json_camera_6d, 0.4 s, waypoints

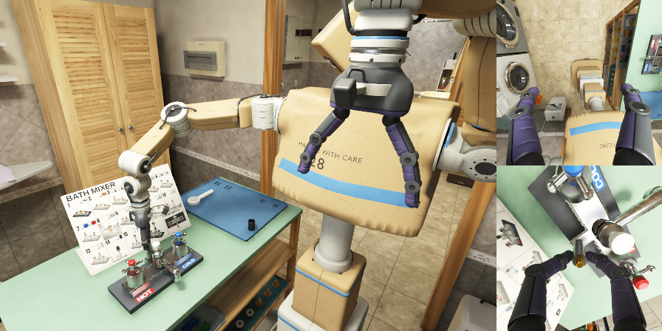R -353 273 957, 0 92 39, 24 38 -89, 16, tips 0 -16 146, 0 16 146. L 144 19 376, -2 92 39, -78 -26 57, 126, tips 0 75 146, 0 -74 147. Base. Camera 759, 1 -91 -40
{"right": {"position": [-0.353, 0.273, 0.957], "rotation": [0.972, -0.088, 0.219, 0.236, 0.379, -0.895], "gripper": 0.016, "thumb": [0.000, -0.016, 0.146], "index": [0.000, 0.016, 0.146]}, "left": {"position": [0.144, 0.019, 0.376], "rotation": [-0.626, 0.295, -0.722, -0.779, -0.263, 0.569], "gripper": 0.126, "thumb": [0.000, 0.075, 0.146], "index": [0.000, -0.074, 0.147]}, "base": [0.000, 0.000, 0.000]}

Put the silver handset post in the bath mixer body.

{"right": {"position": [-0.354, 0.273, 0.957], "rotation": [0.995, 0.057, -0.086, -0.102, 0.396, -0.913], "gripper": 0.001, "thumb": [0.000, -0.001, 0.140], "index": [0.000, -0.005, 0.137]}, "left": {"position": [0.144, 0.019, 0.376], "rotation": [-0.626, 0.296, -0.722, -0.780, -0.263, 0.569], "gripper": 0.126, "thumb": [0.000, 0.075, 0.146], "index": [0.000, -0.074, 0.147]}, "base": [0.000, 0.000, 0.000]}
